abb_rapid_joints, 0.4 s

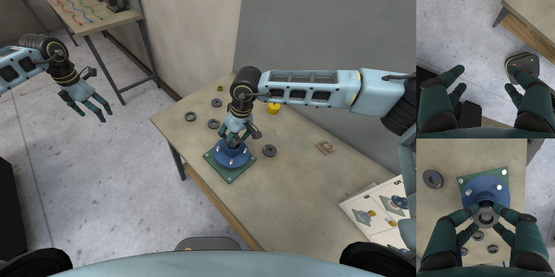R joints 95 33 -104 102 -88 78 128, 455 -97 148, -1 0 -100, -49 87 0, 20, tips 19 -17 130, 19 19 131, -19 20 131, -19 -19 130. L joints 97 56 -102 72 -84 84 -95, 549 395 187, 0 0 -100, -34 -94 0, 71, tips 19 44 131, 19 -43 131, -19 -44 131, -19 44 131. Torso joints 782. Base. Camera 127 0 621, 57 -1 -82, -2 -100 0
T_ROB_R: MoveAbsJ [94.6,33.1,-104.2,101.6,-88.3,77.8,128.5], vmax, fine, tool0;
T_ROB_R: g_MoveTo 20.2;
T_ROB_R: Set_thumb [18.8,-17.4,130.4];
T_ROB_R: Set_index [18.6,19.0,130.7];
T_ROB_R: Set_middle [-18.6,19.8,130.7];
T_ROB_R: Set_ring [-18.6,-18.9,130.4];
T_ROB_L: MoveAbsJ [96.6,55.9,-102.4,71.9,-84.1,84.4,-94.9], vmax, fine, tool0;
T_ROB_L: g_MoveTo 71.3;
T_ROB_L: Set_thumb [18.6,44.0,131.1];
T_ROB_L: Set_index [18.6,-43.4,131.3];
T_ROB_L: Set_middle [-18.6,-44.1,131.1];
T_ROB_L: Set_ring [-18.6,44.2,131.1];
Set_torso [782.3];
Set_base [0.0,0.0,0.0];

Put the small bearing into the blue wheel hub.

T_ROB_R: MoveAbsJ [93.6,32.9,-104.8,101.5,-89.4,76.7,128.7], vmax, fine, tool0;
T_ROB_R: g_MoveTo 5.2;
T_ROB_R: Set_thumb [18.1,-8.2,127.4];
T_ROB_R: Set_index [18.6,3.1,124.6];
T_ROB_R: Set_middle [-18.6,4.9,125.0];
T_ROB_R: Set_ring [-18.6,-5.2,125.6];
T_ROB_L: g_MoveTo 71.7;
T_ROB_L: Set_thumb [18.6,44.3,131.1];
T_ROB_L: Set_index [18.6,-43.8,131.3];
T_ROB_L: Set_middle [-18.6,-44.4,131.1];
T_ROB_L: Set_ring [-18.6,44.5,131.1];
